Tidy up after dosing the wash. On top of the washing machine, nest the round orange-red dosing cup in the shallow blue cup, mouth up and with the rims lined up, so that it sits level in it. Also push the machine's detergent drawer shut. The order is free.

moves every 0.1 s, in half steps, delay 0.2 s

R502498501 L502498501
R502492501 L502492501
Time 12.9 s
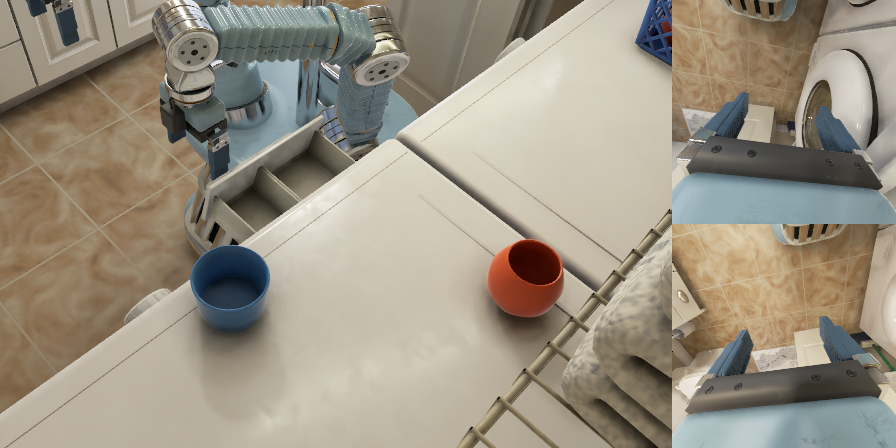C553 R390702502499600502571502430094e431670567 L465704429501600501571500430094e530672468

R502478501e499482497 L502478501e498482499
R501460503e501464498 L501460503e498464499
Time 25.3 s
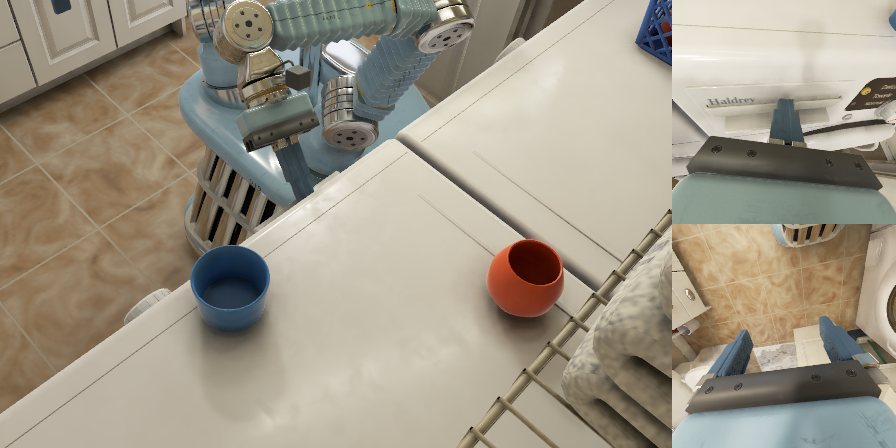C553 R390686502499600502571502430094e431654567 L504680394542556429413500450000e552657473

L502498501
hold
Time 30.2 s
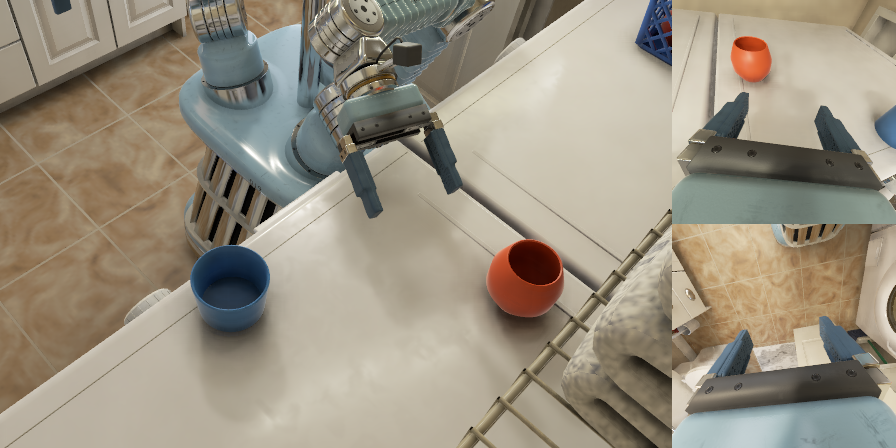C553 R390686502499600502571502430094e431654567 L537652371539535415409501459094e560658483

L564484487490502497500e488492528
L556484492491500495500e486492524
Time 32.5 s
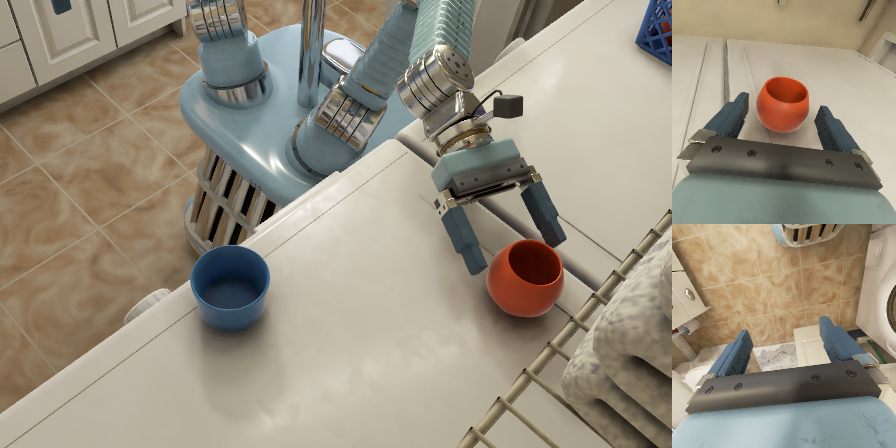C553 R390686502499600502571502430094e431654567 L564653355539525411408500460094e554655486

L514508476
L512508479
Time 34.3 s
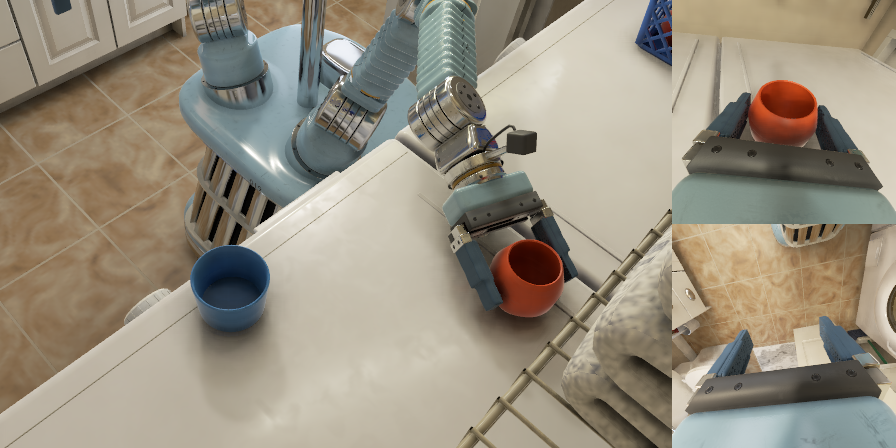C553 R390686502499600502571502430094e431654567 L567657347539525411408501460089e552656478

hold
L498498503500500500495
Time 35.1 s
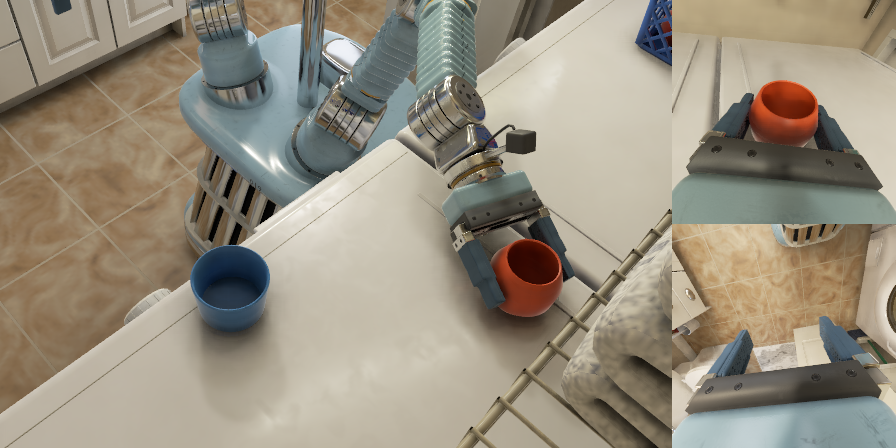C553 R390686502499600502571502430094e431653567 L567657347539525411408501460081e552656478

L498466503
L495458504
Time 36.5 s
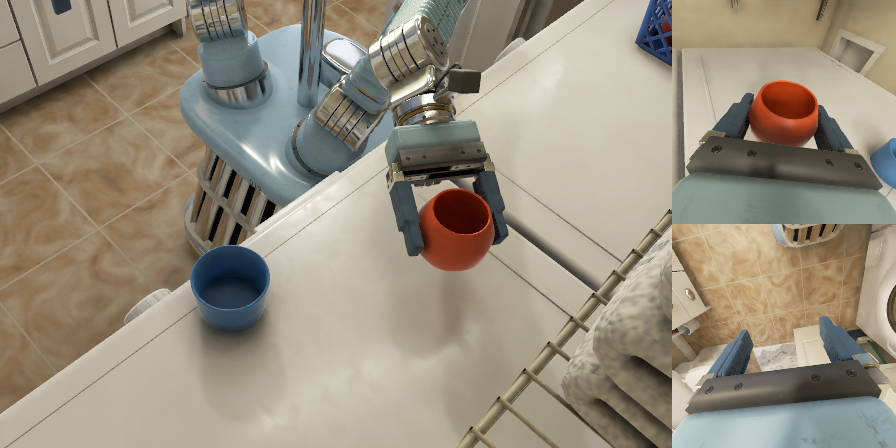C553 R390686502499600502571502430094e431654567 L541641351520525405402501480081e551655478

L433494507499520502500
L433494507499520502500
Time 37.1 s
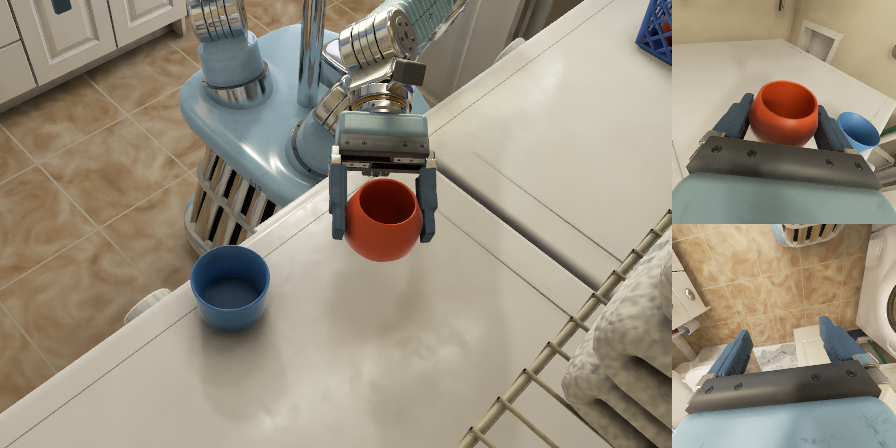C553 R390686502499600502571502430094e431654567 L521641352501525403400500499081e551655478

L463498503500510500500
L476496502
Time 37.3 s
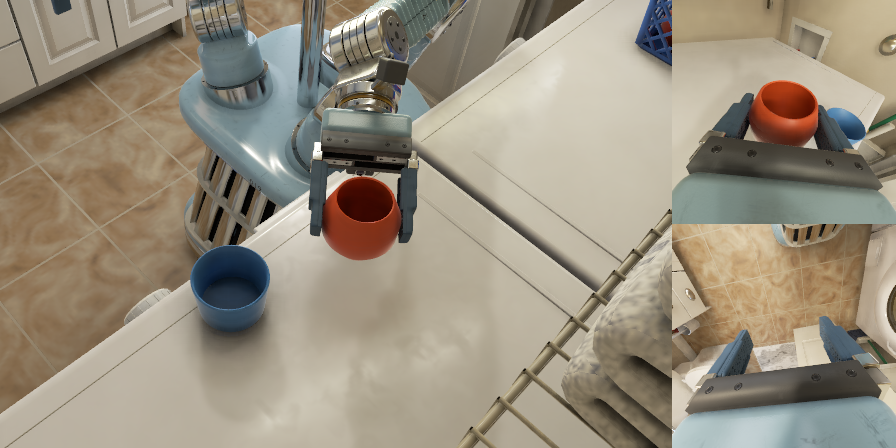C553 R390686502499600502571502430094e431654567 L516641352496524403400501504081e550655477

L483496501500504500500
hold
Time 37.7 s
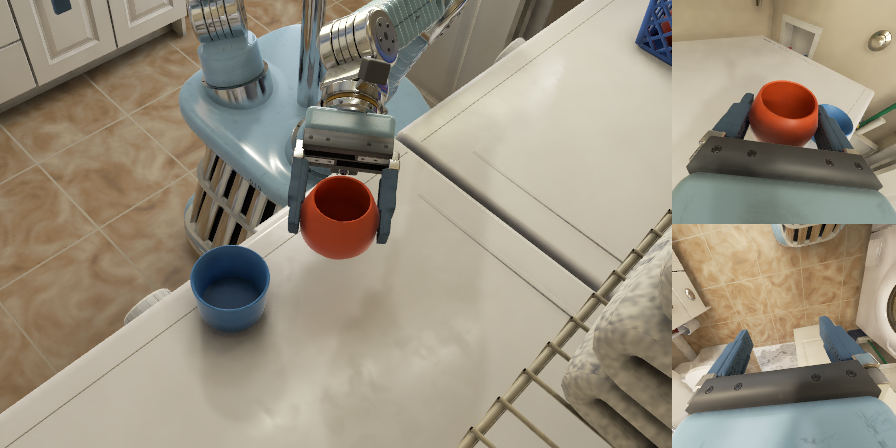C553 R390686502499600502571502430094e431654567 L511641352492525403400501508081e549655476

L499496502
L496498500
L490498497
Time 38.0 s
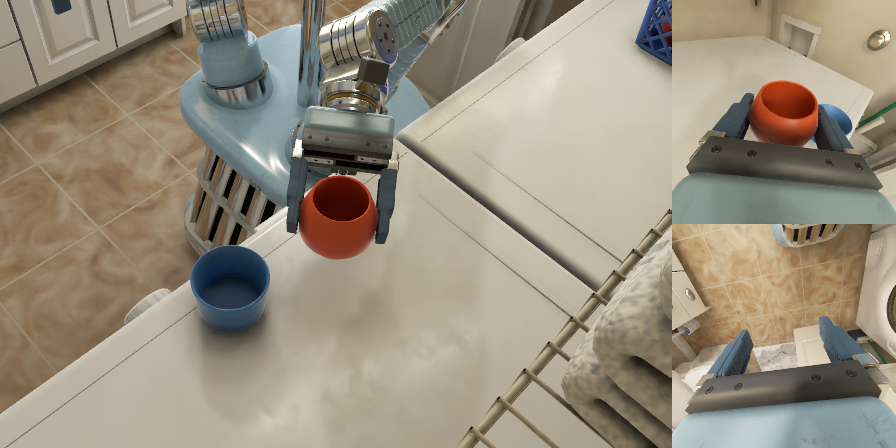C553 R390686502499600502571502430094e431654567 L511641352492525403400501508081e549655476

L485498493
L479496492
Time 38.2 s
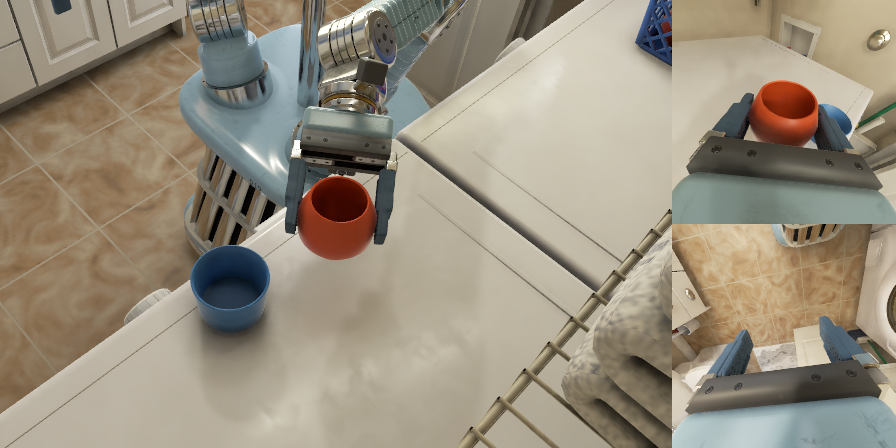C553 R390686502499600502571502430094e431654567 L510641352492525403400501508081e549655476

L472496488
L464496486
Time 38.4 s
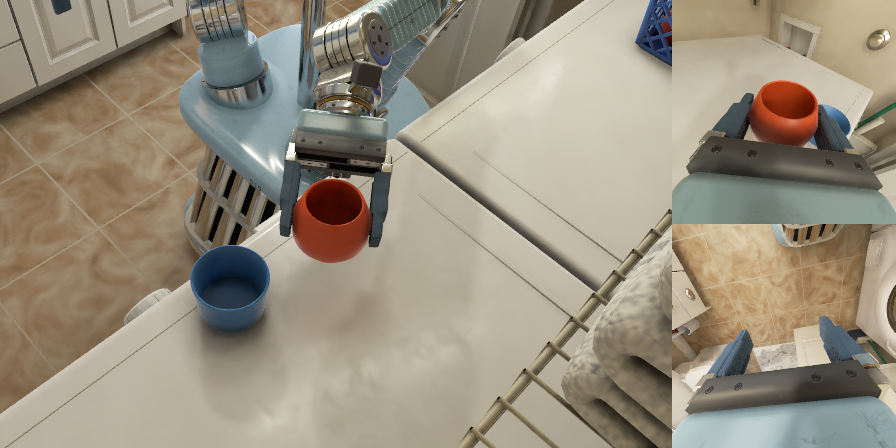C553 R390686502499600502571502430094e431654567 L509641351492525403400501508081e548656475

L458496484
L456496483499500502500
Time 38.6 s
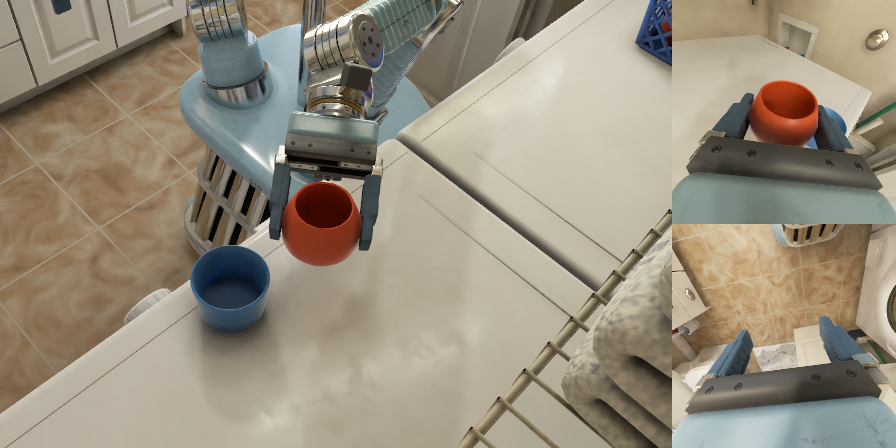C553 R390686502499600502571502430094e431654567 L506641350492525403400501508081e547656473

L458496484
L458498484
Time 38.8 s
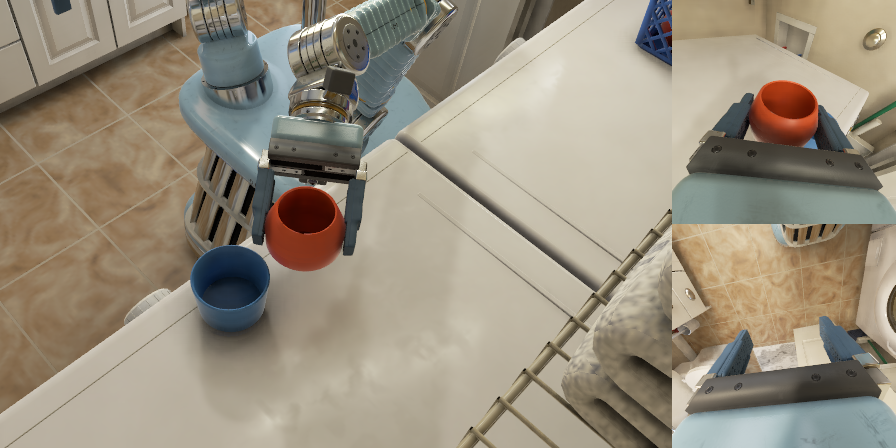C553 R390686502499600502571502430094e431654567 L501641348492525403400501508081e544656470

L457498486500500500500
L458496484
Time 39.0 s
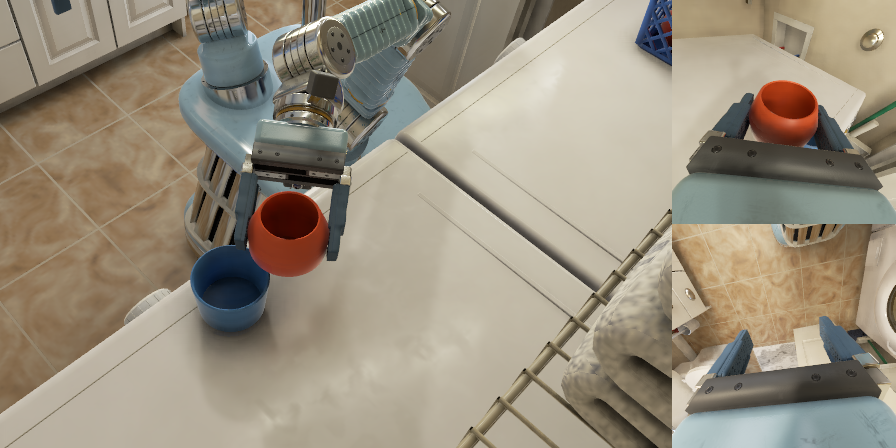C553 R390686502499600502571502430094e431653567 L497641346492525403400500508081e541656467

L460494485
L464496486
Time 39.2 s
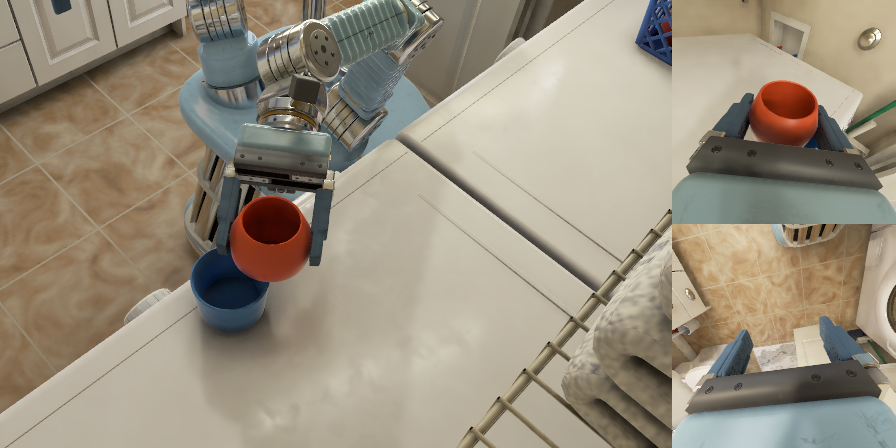C553 R390686502499600502571502430094e431653567 L493642344492525403400500508081e539657465

L467496489
L473496491
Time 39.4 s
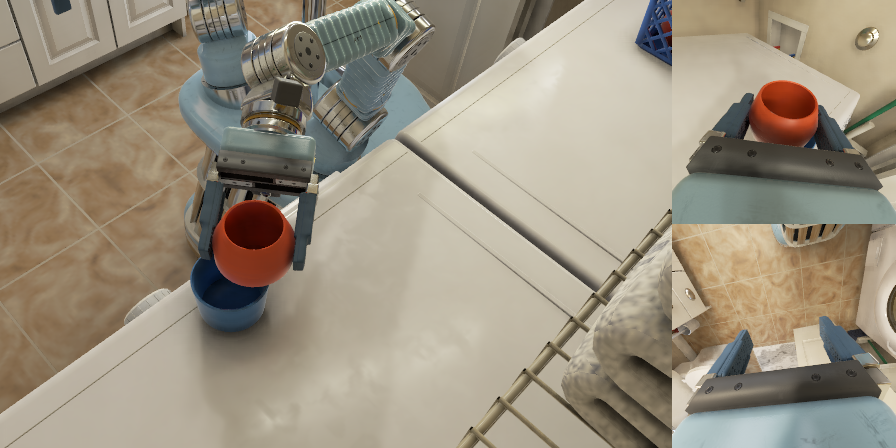C553 R390686502499600502571502430094e431653567 L489641343492525404400500508081e535658462

L478494494
L486496496
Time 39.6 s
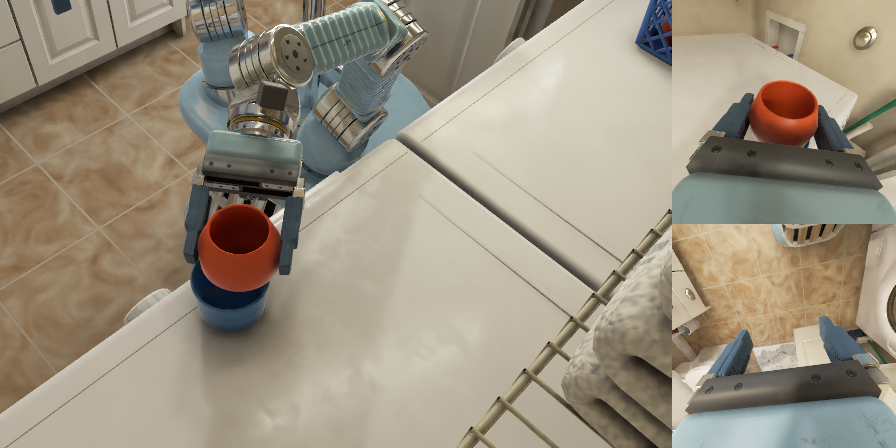C553 R390686502499600502571502430094e431653567 L486642341492525404400500508081e533659459

L494496499
L498496499
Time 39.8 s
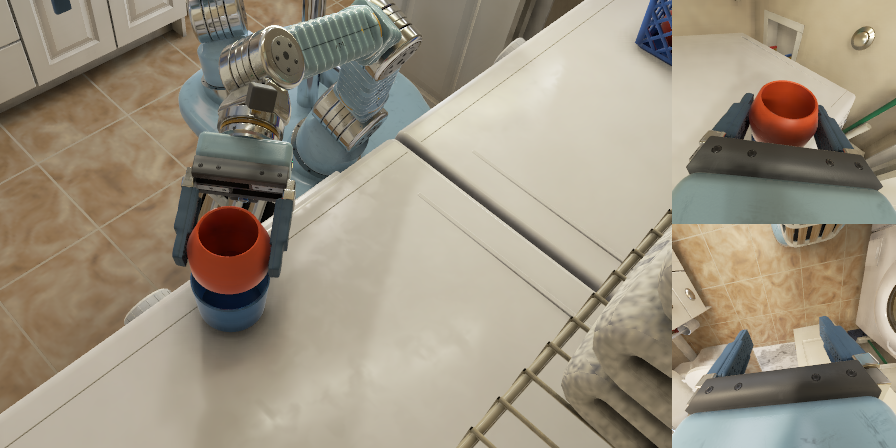C553 R390686502499600502571502430094e431653567 L484641340492525403400500508081e530659458

hold
hold
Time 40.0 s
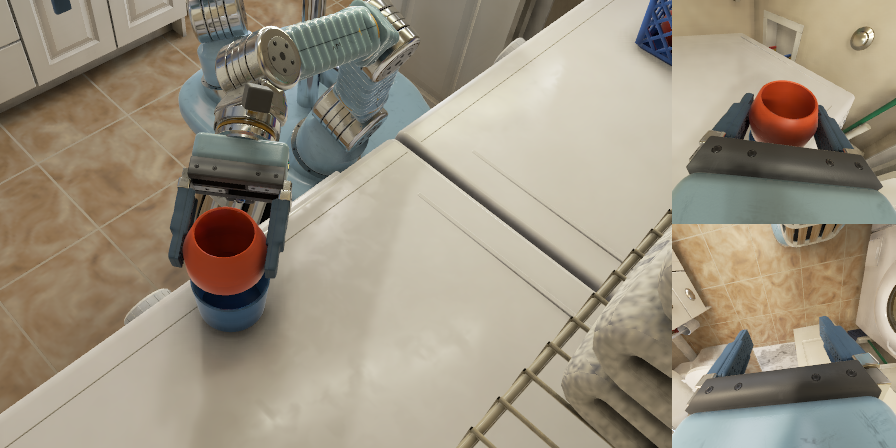C553 R390686502499600502571502430094e431653567 L483641340492525403400500508081e530660457

hold
hold
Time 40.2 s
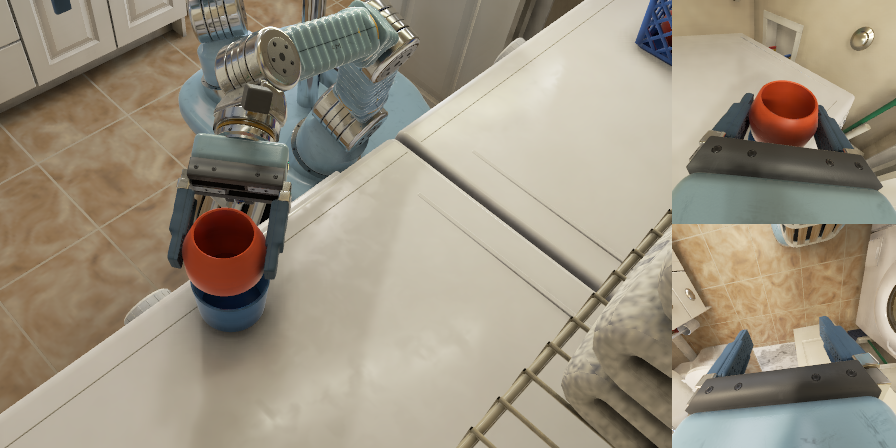C553 R390686502499600502571502430094e431653567 L483641340492525403400500508081e529660457

L501500503
L502504504
L502506504
L503506502
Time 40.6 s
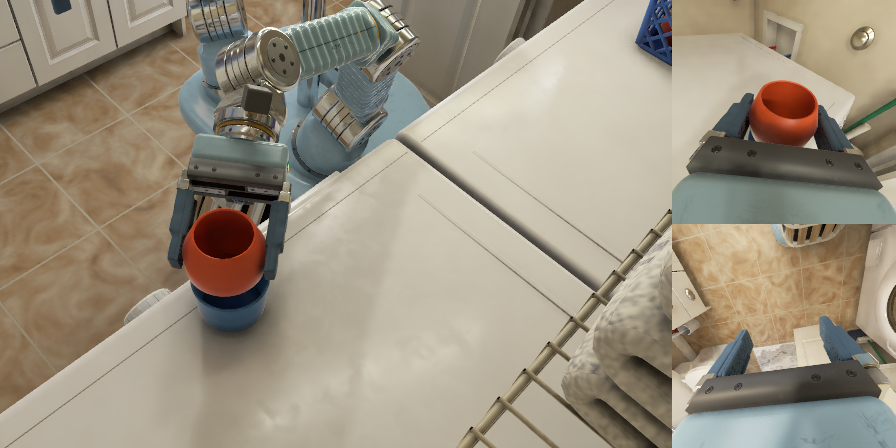C553 R390686502499600502571502430094e431653567 L483642340492525403400500508081e530660457

L503508502
L503510502
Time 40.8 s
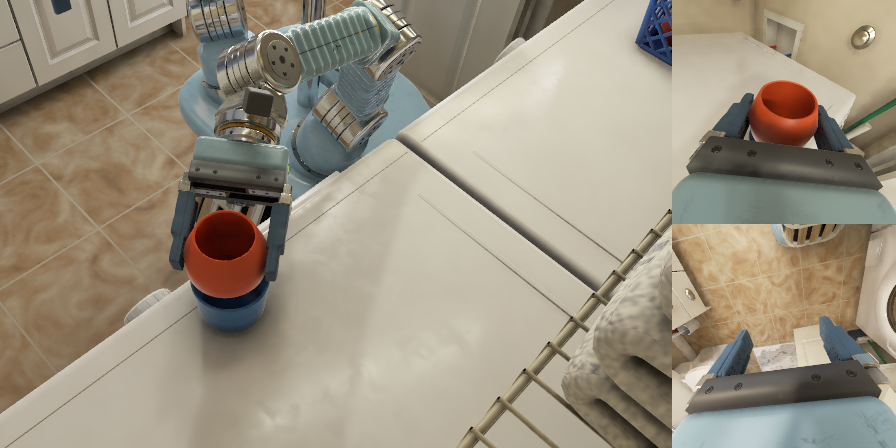C553 R390686502499600502571502430094e431654567 L483643340492525403400500508081e530659458

L502508504
L501508503
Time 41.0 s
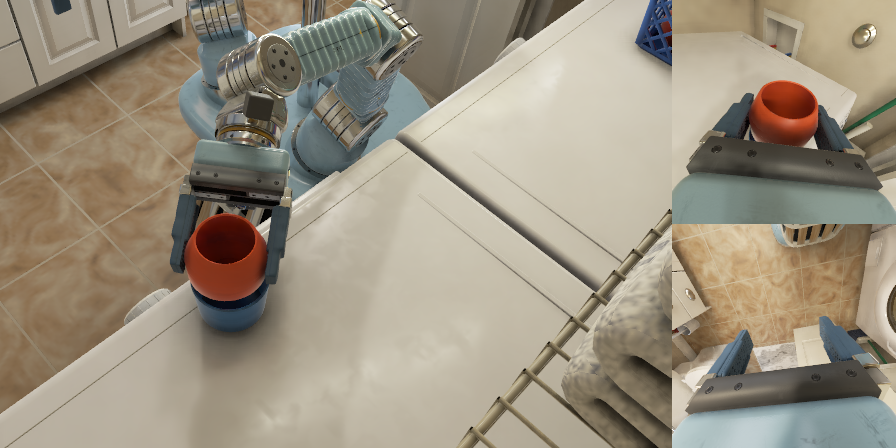C553 R390686502499600502571502430094e431653567 L483644340492525403400500508081e531659458

L501506503
L501506503
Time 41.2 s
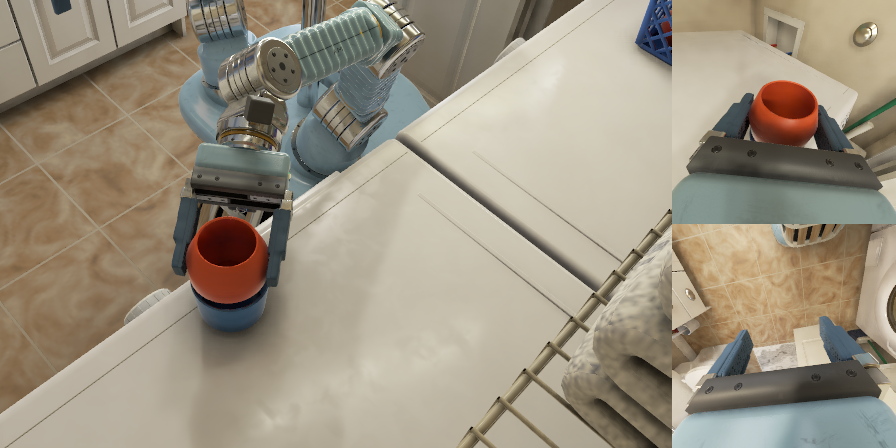C553 R390686502499600502571502430094e431654567 L484645340492525403400500508081e532659459

L502502501
L502502501
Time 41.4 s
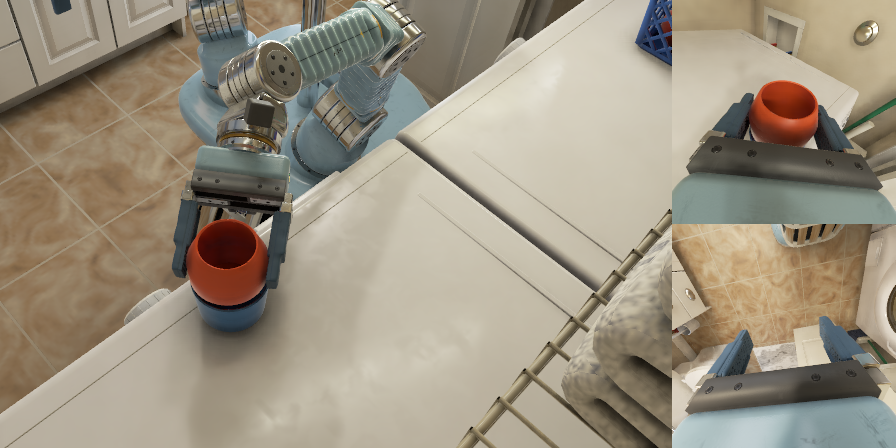C553 R390686502499600502571502430094e431653567 L484646340492525403400500508081e532659459

hold
L501500503
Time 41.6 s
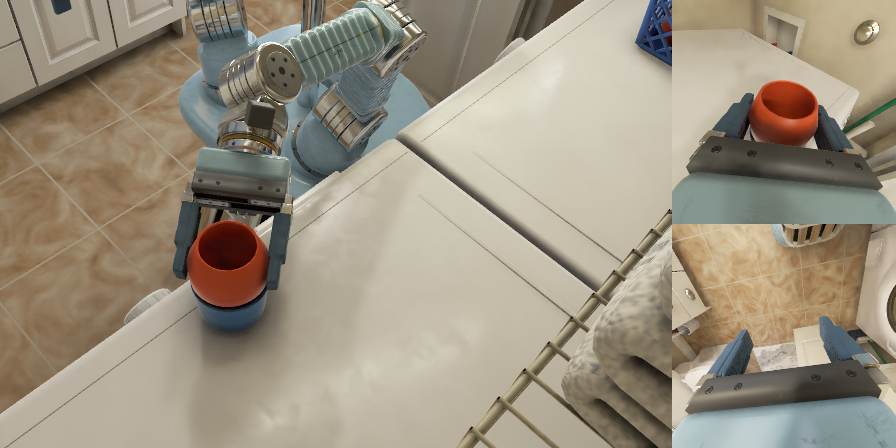C553 R390686502499600502571502430094e431653567 L484647340492525403400500508081e532659459

hold
L501500503
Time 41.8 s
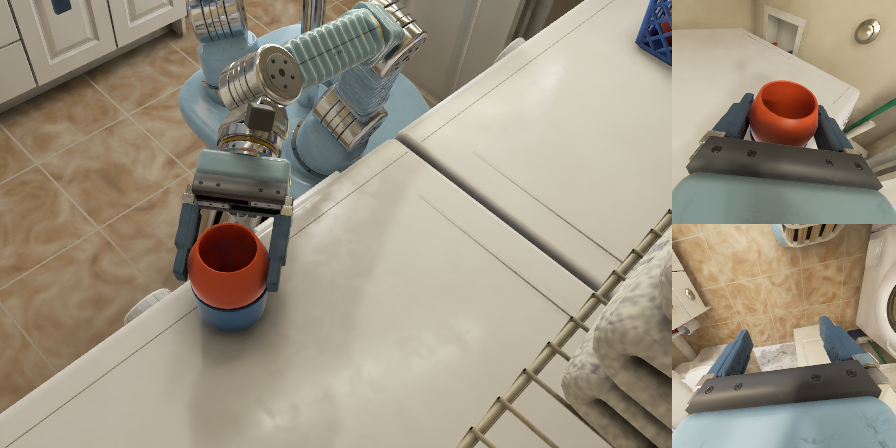C553 R390686502499600502571502430094e431654567 L484647340492525403400500508081e532659459

hold
L500498504
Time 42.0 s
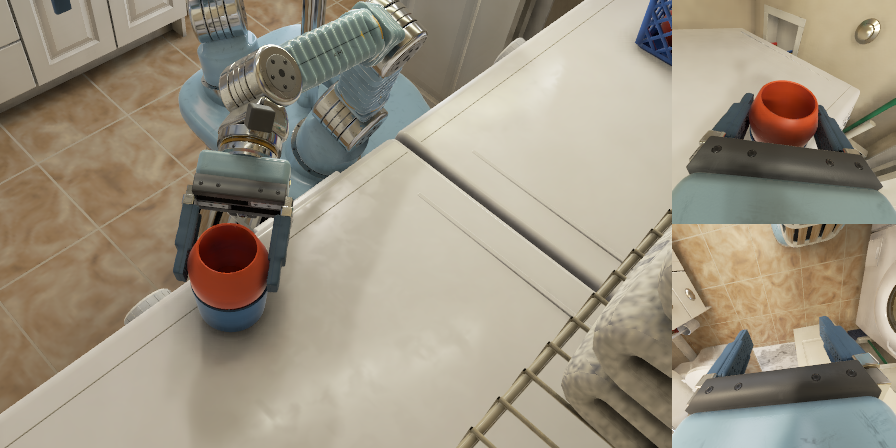C553 R390686502499600502571502430094e431653567 L484647340492525403400500508081e532659459

L500498504
L501498503
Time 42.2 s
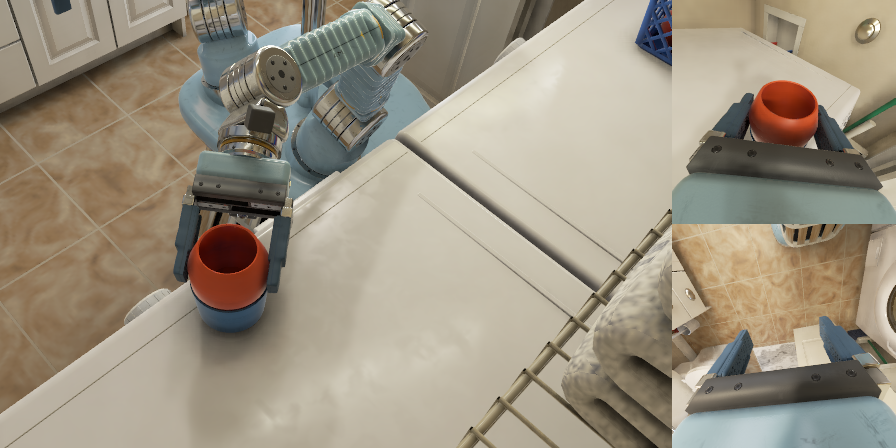C553 R390686502499600502571502430094e431653567 L484648340492525403400500508081e533659459

hold
L500500500
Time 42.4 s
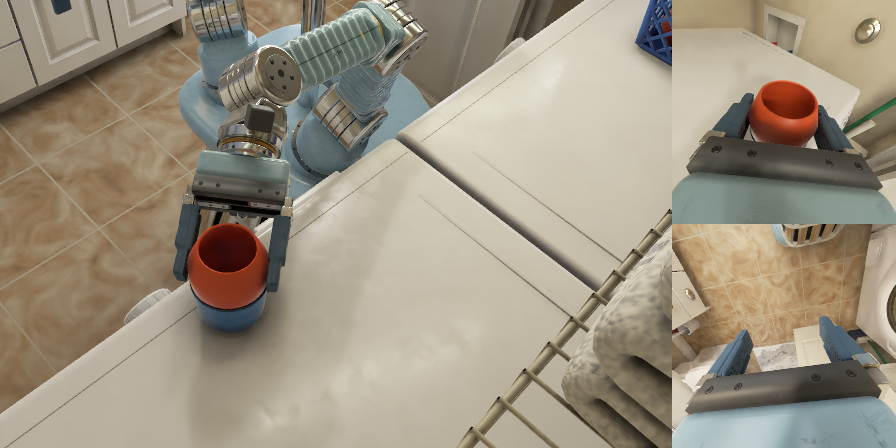C553 R390686502499600502571502430094e431653567 L484648340492525403400500508081e533659459

L500502500
L501496503
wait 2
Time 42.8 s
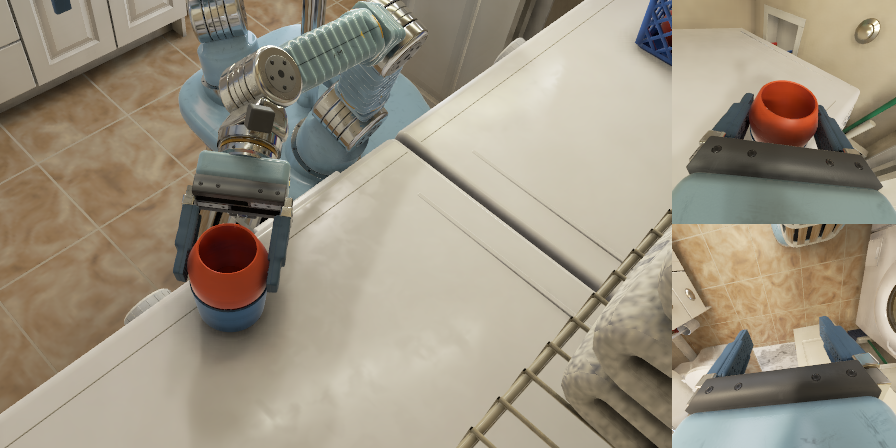C553 R390686502499600502571502430094e431653567 L484648340492524403400500508081e533659459

hold
hold
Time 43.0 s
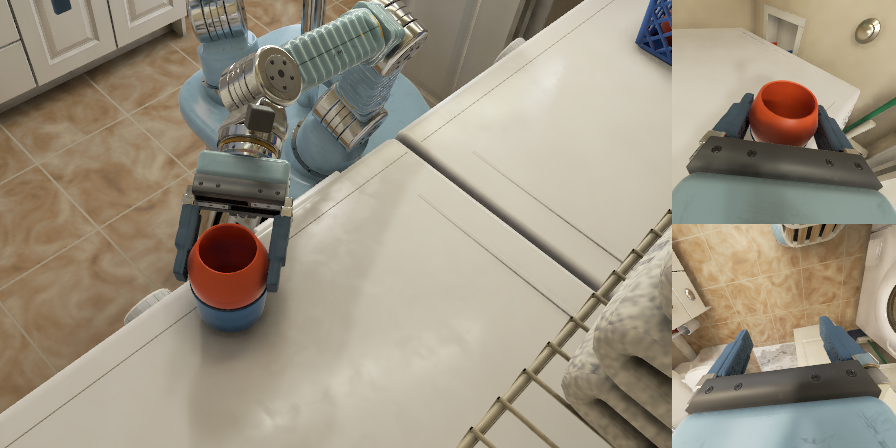C553 R390686502499600502571502430094e431654567 L484648340492525403400500508081e533659459

hold
hold
L500498500
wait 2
L501500503
L501502503
L500504500
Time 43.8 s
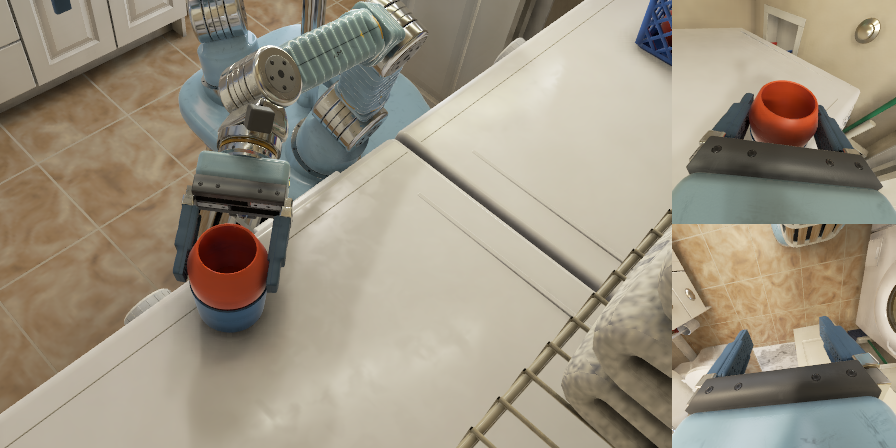C553 R390686502499600502571502430094e431653567 L484648340492525403400500508081e533659459

L500504500502500501500
hold
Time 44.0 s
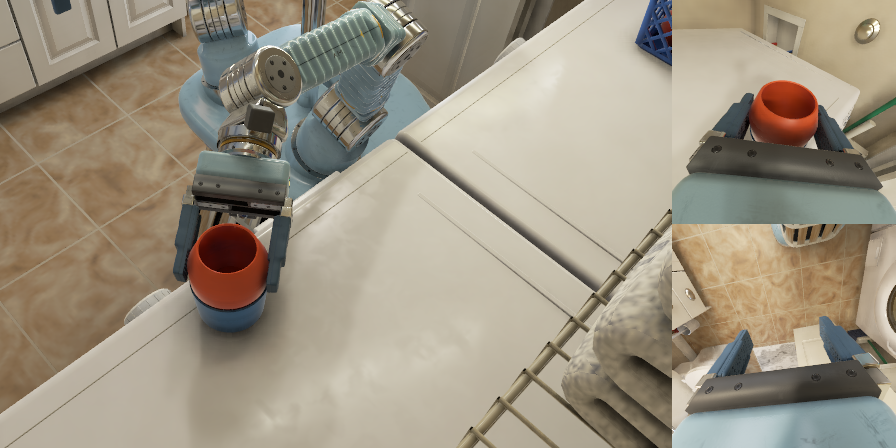C553 R390686502499600502571502430094e431653567 L484648340492524403400500508081e533659459

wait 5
L500502500
L500500500
hold
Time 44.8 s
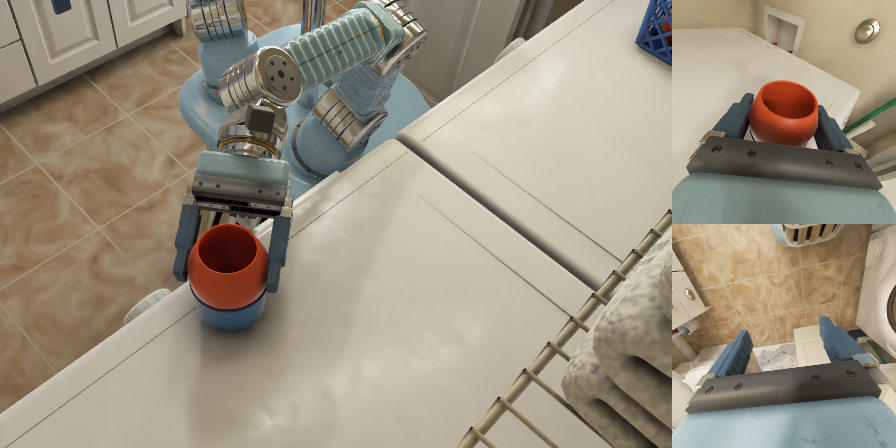C553 R390686502499600502571502430094e431653567 L484648340492524403400500508081e533659459

L500498500500500500514
hold
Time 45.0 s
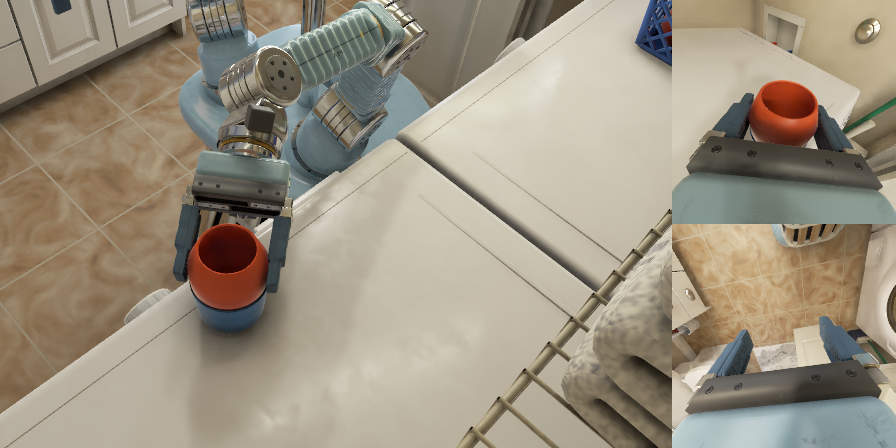C553 R390686502499600502571502430094e431654567 L484648340492525403400500508081e533659459

hold
hold
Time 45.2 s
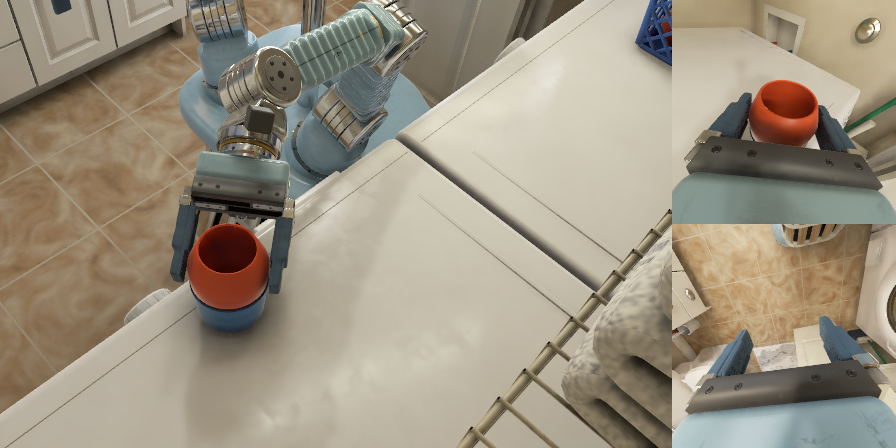C553 R390686502499600502571502430094e431654567 L484648340492525403400500508093e532659459

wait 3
L500496507
L501494510
L501494517
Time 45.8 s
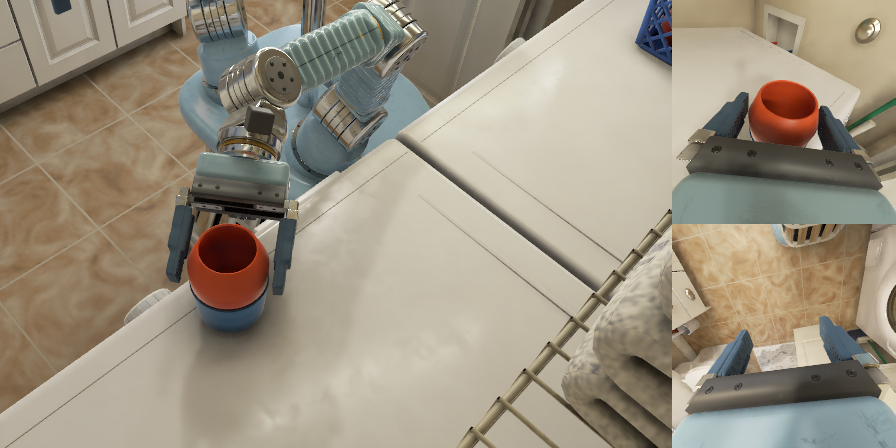C553 R390686502499600502571502430094e431654567 L484648340492525403400500508094e532659459

L502494524
L503492534
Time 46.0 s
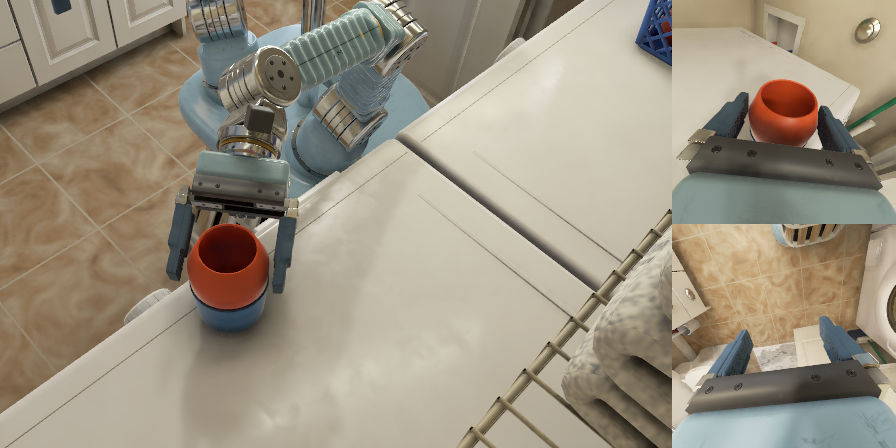C553 R390686502499600502571502430094e431654567 L484648340492525403400500508094e533659460

L503492541
L504490551
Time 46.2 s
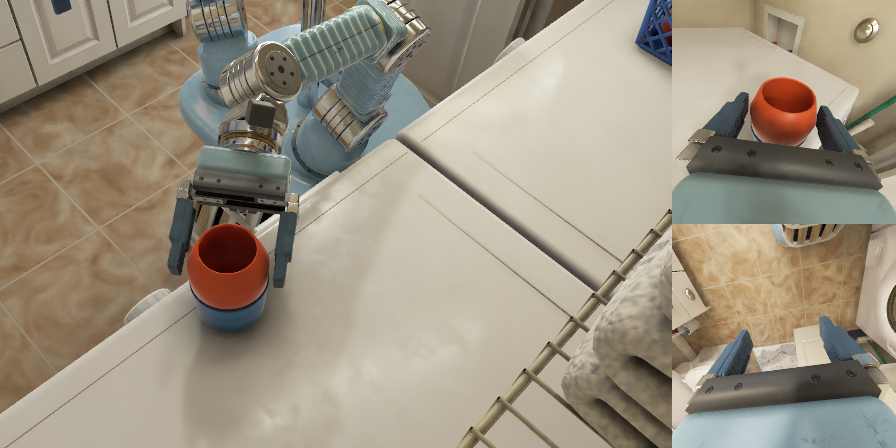C553 R390686502499600502571502430094e431654567 L484648342492525403400500508094e534658461

L505490554
L505490554
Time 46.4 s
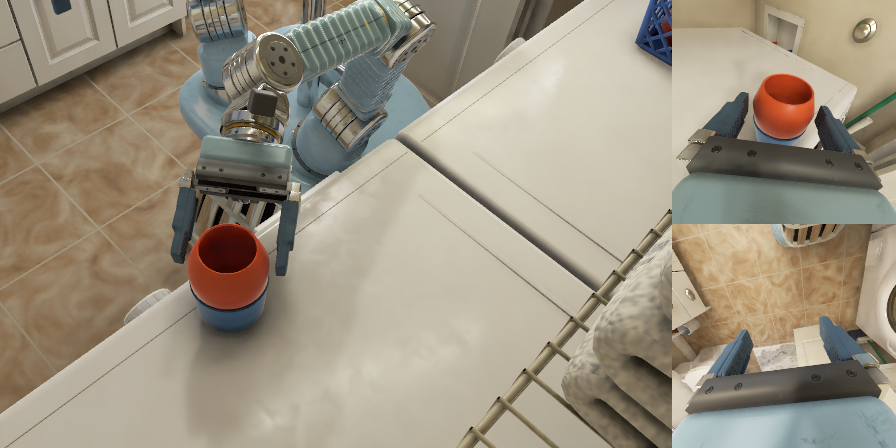C553 R390686502499600502571502430094e431653567 L484647346492525403400500508094e536657464

L505490554
L505490554
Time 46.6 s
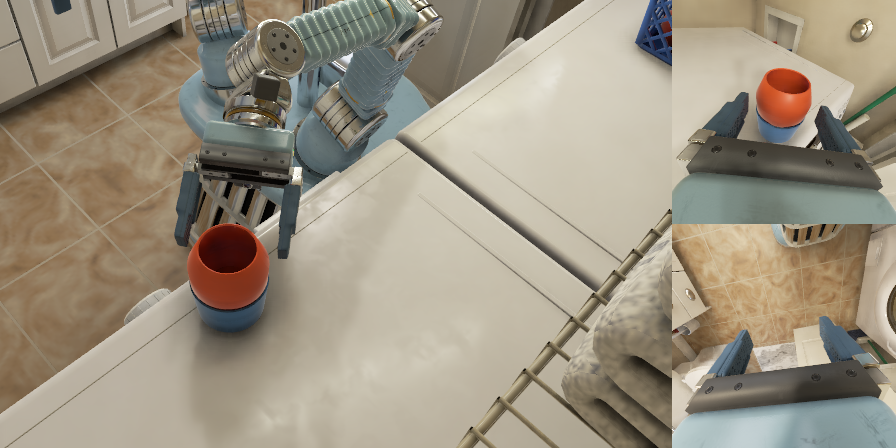C553 R390686502499600502571502430094e431654567 L484647351492524403400500508094e539656467

L503490553
L502490550
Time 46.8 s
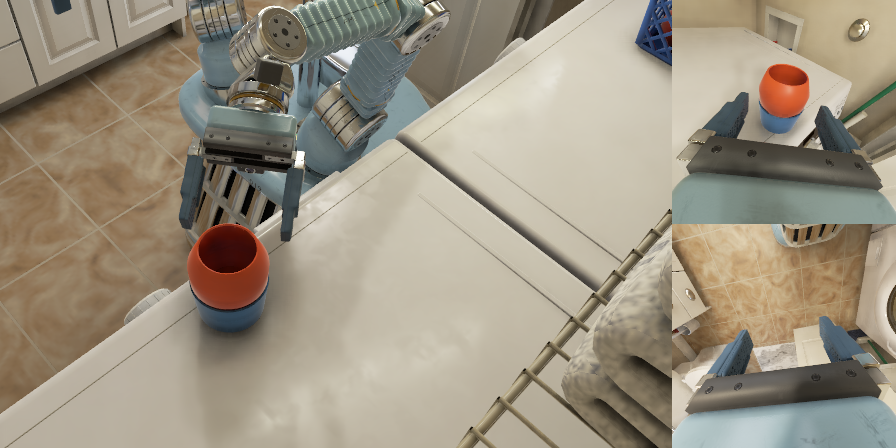C553 R390686502499600502571502430094e431654567 L485646356492524403400500508094e542656470

L506490545
L507490539
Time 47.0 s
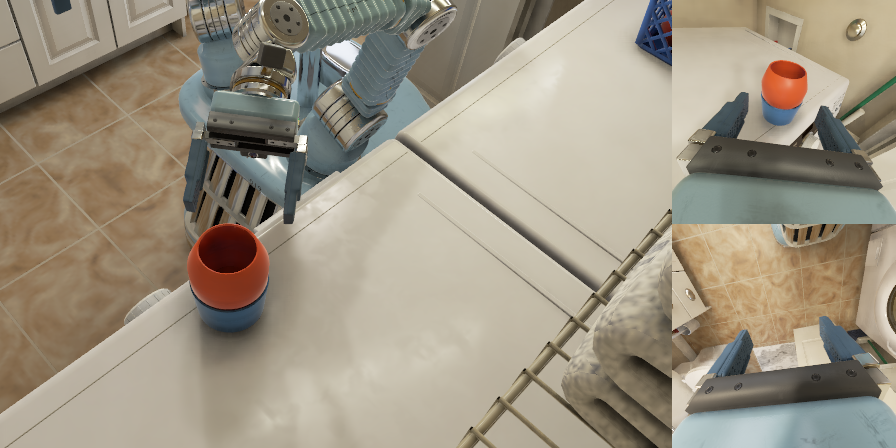C553 R390686502499600502571502430094e431654567 L485645362492524403400500508094e545655473

L504494533
L501496522
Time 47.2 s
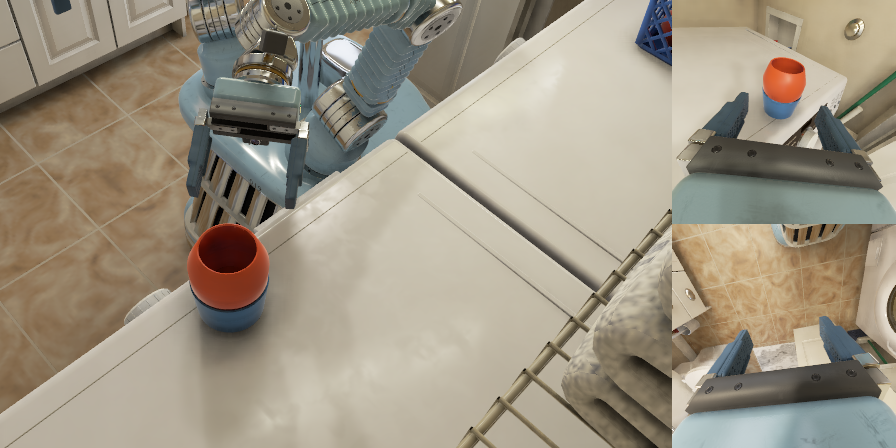C553 R390686502499600502571502430094e431654567 L486644366492524403400500508094e547655475

L501498514
hold
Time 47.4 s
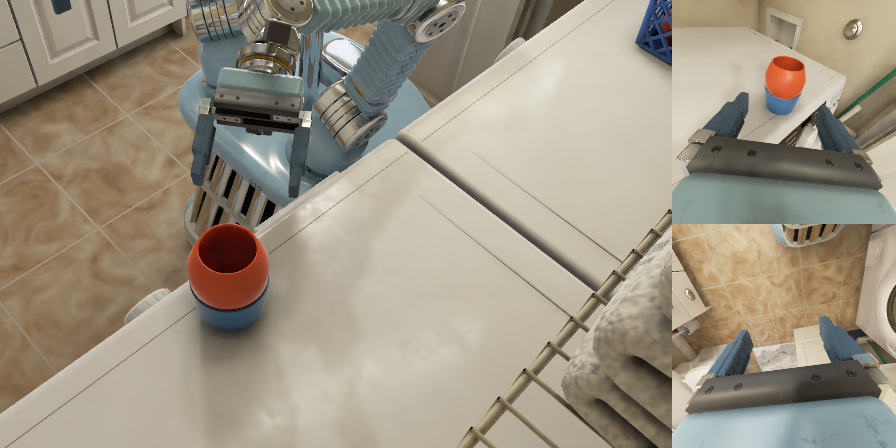C553 R390686502499600502571502430094e431654567 L486644369492524403400500508094e548655477

hold
hold
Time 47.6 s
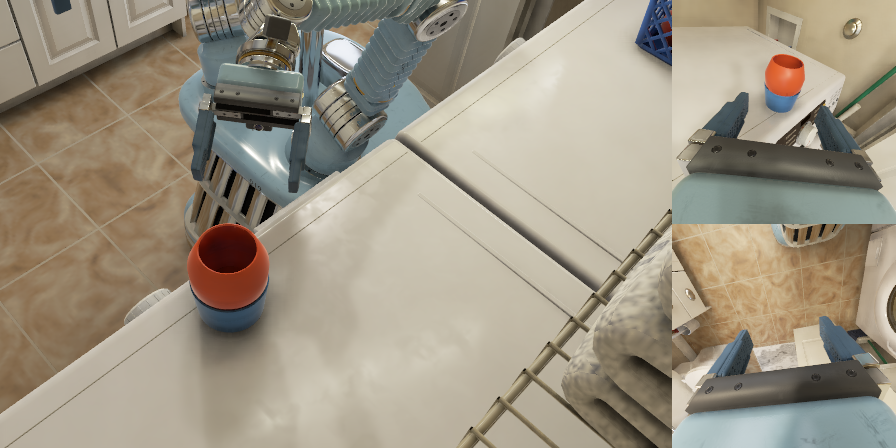C553 R390686502499600502571502430094e431654567 L486644371492525403400500508094e549655478

hold
hold
